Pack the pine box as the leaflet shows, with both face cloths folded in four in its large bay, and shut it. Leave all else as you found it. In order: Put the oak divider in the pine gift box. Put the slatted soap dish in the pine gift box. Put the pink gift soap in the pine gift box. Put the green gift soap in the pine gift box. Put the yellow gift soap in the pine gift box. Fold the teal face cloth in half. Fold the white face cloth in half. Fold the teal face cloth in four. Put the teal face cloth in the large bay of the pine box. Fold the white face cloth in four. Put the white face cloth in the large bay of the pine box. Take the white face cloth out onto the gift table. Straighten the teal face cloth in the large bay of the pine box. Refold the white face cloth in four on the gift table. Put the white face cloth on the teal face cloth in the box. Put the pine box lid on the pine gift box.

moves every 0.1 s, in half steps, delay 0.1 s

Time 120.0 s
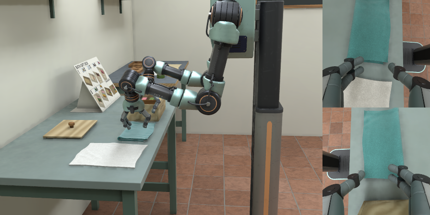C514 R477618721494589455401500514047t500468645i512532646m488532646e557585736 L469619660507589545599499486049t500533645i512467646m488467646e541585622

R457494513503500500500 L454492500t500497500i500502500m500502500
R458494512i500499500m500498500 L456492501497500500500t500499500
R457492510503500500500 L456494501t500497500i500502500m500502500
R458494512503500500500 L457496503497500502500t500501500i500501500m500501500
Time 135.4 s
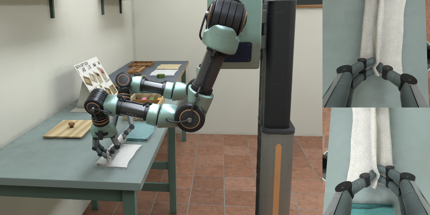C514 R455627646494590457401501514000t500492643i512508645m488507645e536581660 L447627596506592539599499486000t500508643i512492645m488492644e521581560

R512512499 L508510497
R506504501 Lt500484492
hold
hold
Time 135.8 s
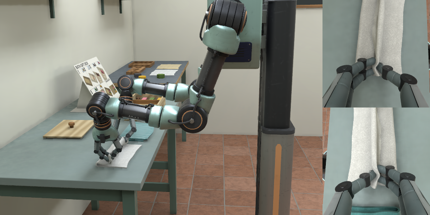C514 R456630645494590457401501514000t500492643i512508645m488507645e538582660 L448630595506592540599499486000t500507643i512492645m488492645e523582559

Li500513494m500513495
R504498499i500487494 L504498499
R510498497t500510495i500492496m500492497 L509498498t500490495i500509497m500508497
R516500498t500500499i500501499m500501500 L515500496t500501500i500500499m500499500
R516500498t500488502i500512501m500512502 L518500497t500513501i500489501m500489501
R514498499t500491502i500508501m500508502 L516498498t500509502i500493501m500493502
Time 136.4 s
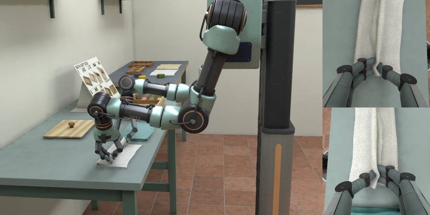C514 R458630645495590457401501514000t500491644i512508645m488508645e540583659 L450630595506592539599499486000t500508644i512491646m488491645e524583559

R512498499t500483502i500515502m500516502 L512498499t500517501i500485501m500485501
Rt500494501i500505501m500506501 L507500500502500499500t500506501i500494501m500495501
Rt500489500i500511500m500511500 Lt500511500i500489500m500489500
R502498499t500489500i500512500m500512500 Lt500511500i500488500m500488500
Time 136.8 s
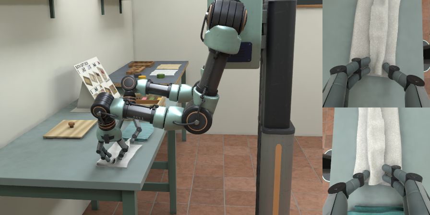C514 R460630645494590457401501514027t500477646i512521647m488521647e542583659 L452630595506591540599499486027t500523645i512479647m488479647e526583559

hold
hold
hold
Rt500497500i500503500m500503500 Lt500504500i500496500m500496500
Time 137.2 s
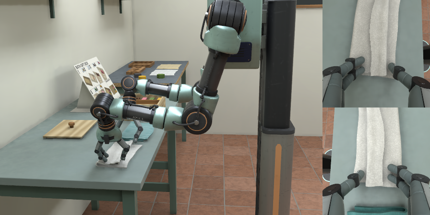C514 R460630645495590457401501514048t500467646i512532647m488532647e542583659 L452630595507591540599499486048t500533645i512468647m488468647e526583559

Rt500494500i500507500m500506500 Lt500506500i500494500m500494500
Rt500494500i500506500 Lt500506500m500494500
Li500496500
hold
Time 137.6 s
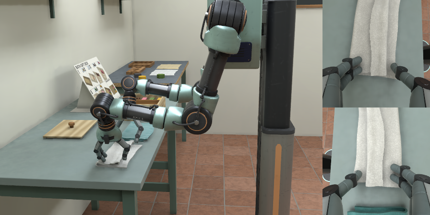C514 R460630645495590457401501514059t500461646i512538647m488537647e542583659 L452630595507591540599499486060t500539645i512462647m488462647e526583559

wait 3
R507498500 L507498500
R512498499 L513498497
R517498499 L518498497
R522498499 L522498496
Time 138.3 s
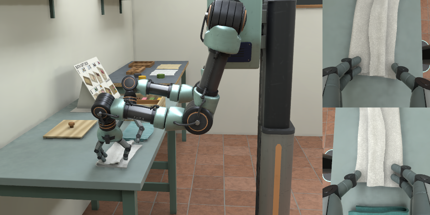C514 R461630645494590457401501514061t500460646i512538647m488538647e543583659 L453630595507591540599499486062t500540645i512461647m488461647e527583559

R523500497 L522498496
R523500497 L520498497
R525500496 L520498497
R525500496 L522498499
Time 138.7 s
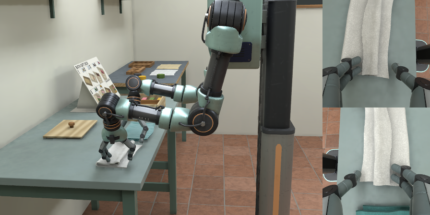C514 R466630644494590457401501514061t500460646i512538647m488538647e547584658 L457630594507591540599499486062t500540645i512461647m488461647e532584558

R525500496 L523500497
R523498497 L525500496
R523498497497500500500 L523498497
R522498496 L523498497503500500500
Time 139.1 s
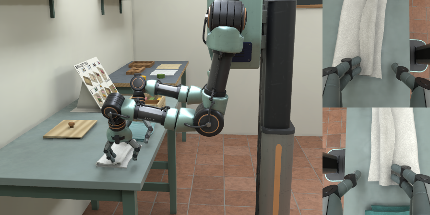C514 R470630644494590457401501514061t500460646i512538647m488538647e552585656 L462630593506591540599499486062t500540645i512461647m488461647e536585558

R523498497 L523500497
R522498496 L523500497
R524498495 L520498497
R525500496498500501500 L520498497502502499500
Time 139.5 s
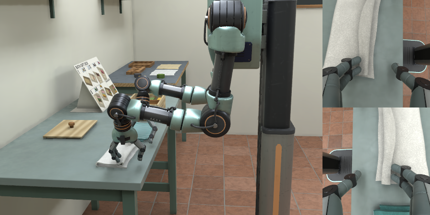C514 R475630643494590456401501514061t500460646i512538647m488538647e556586656 L466630593506591541599499486062t500540645i512461647m488461647e541586558

R522500496 L520498497
R522500496 L523500497
R521500494497500500500 L522500499
R522500496 L522500499503500500500
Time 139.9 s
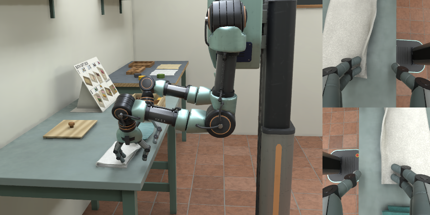C514 R480630642494589455401500514061t500460646i512539647m488538647e561586655 L471630592507591542599499485062t500540645i512461647m488461647e545586557

R520500497 L522500499
R520500497 L520498497
R516498498 L516498498
R514498499 L509498498
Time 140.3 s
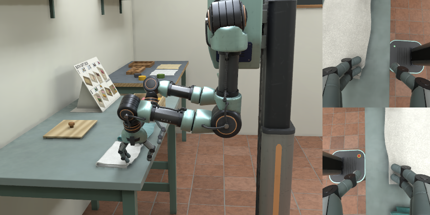C514 R484630641494589454401501514061t500460646i512538647m488538647e565586654 L475630592507590543599499486062t500540645i512461647m488461647e549586557

L506500498
hold
hold
L500498500
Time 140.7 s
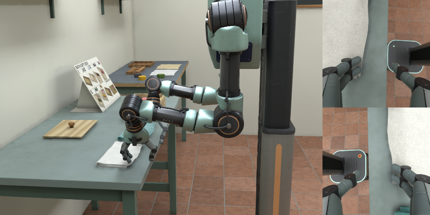C514 R485630641494589454401501514061t500460646i512539647m488538647e566586654 L476630592507590543599499485062t500540645i512461647m488461647e550586557

hold
hold
R506486501 L504488499
R508472501 L505476496
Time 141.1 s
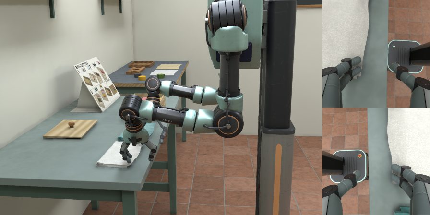C514 R485630641494589454401501514061t500460646i512539647m488538647e566586654 L476630592507590543599499485062t500540645i512461647m488461647e550586557

R506462508503500500500 L497464490
R498458517507500500500 L487456483
R487468530512504496500 L475466481
R482480542515510493500t500501500i500499500m500499500 L469482479t500499500i500501500m500501500
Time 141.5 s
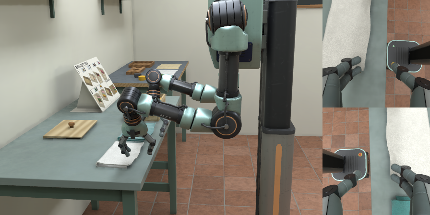C514 R486622644494590457401500515061t500460646i512539647m488538647e566586653 L474622589507590543599500486062t500540645i512461647m488461647e548586555

R478492547516516491500 L470492480497500500500t500496500i500503500m500503500
R475496547516518491500 L472492483496500501500t500498500i500502500m500502500
R474494545516520491500t500504499i500497499m500497499 L473494485496500501500t500496500i500503500m500503500
R474494545514524492500t500502500i500498500m500498500 L473498488496500501500t500499500i500501500m500501500
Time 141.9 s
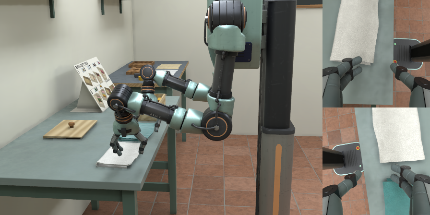C514 R480621654496595469404505526060t500461646i512538647m488538647e559586658 L467621585507591541599499485058t500538645i512463647m488463647e540586550

R477496545513524490500t500504500i500497500m500497500 L472498489494500502500
R481498545513524490500t500501500i500500501m500499500 L473496491494500502500t500499500i500501500m500501500
R488498547511526492500i500499500 L474494489494500502500t500499500
R494498548510526493500 L476494488494500502500
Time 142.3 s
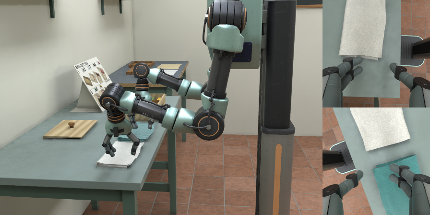C514 R475620664498598478411508545054t500464645i512536647m488535647e552586664 L461620583506593537599499485055t500536646i512464647m488464647e534586549

R498498550509528496500 L479494489493500500500i500501500m500501500
R495496549509528496500 L477492490493500500500
R495496549509528496500 L478492491493500500500t500496500i500503500m500503500
R496496548506528495500t500501500i500499500m500499500 L478492491494500502500t500499500i500502500m500502500
